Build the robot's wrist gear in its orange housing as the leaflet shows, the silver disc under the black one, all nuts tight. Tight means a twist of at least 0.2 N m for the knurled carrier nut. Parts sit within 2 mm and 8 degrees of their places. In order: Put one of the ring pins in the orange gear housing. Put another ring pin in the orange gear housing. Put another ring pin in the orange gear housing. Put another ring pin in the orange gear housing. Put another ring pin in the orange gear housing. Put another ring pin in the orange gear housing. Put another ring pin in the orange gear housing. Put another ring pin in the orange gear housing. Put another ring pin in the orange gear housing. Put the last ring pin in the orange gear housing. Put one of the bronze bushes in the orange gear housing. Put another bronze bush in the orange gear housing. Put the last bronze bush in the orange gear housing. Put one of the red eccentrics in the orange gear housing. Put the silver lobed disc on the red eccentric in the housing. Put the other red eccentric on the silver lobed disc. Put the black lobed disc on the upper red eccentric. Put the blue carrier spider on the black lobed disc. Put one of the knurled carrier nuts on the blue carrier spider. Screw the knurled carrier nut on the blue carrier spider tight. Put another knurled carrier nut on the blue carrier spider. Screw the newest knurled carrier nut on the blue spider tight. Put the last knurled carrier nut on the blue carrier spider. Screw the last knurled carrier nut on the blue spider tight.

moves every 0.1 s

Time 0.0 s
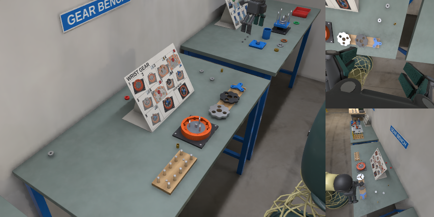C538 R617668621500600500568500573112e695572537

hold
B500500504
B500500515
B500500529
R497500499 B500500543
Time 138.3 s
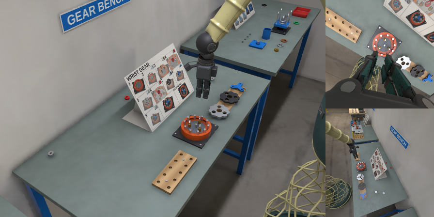C538 R545694519500600500530500595021e619545538

B536500499
B544500499
B547500500
B543500500
B533500500
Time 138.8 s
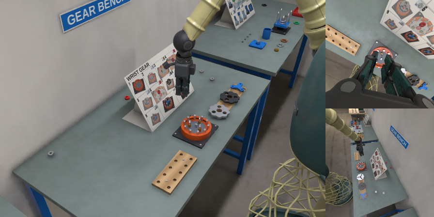C538 R522695524501600500530500595021e597545544

B519500500
hold
hold
hold
hold
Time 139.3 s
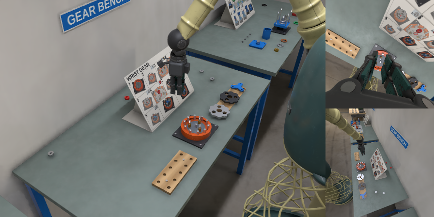C538 R518695525500600500530500595021e592545545

R498501500
hold
hold
hold
hold
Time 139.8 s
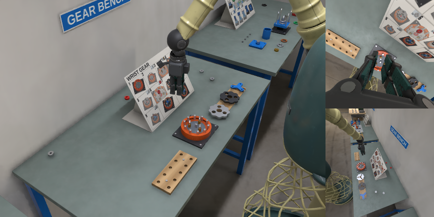C538 R518695525500600500530500595021e592545545

R499500501500500500505
R497497504500501500500
R494494509500502500504
R486490518500503500500
R480486527500504500506
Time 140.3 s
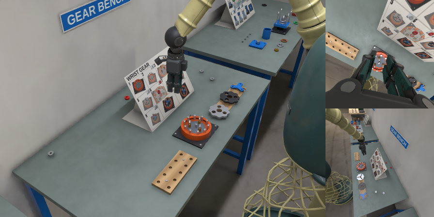C538 R514692529500600500532500595029e593545547

R476484532500505500500
R476483533500506500506
R476484533500506500500
R476486534501505500506
R475490534501505500500e494509515
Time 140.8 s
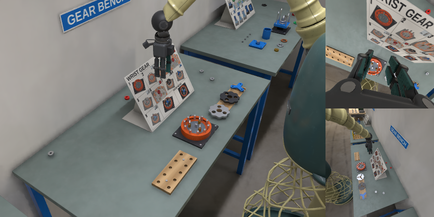C538 R501684548501600500542500591048e592548556

R474491535500506500505
R474494536500506500500
R475497535501506501506
R475498535501506501500
R475500534501506500505
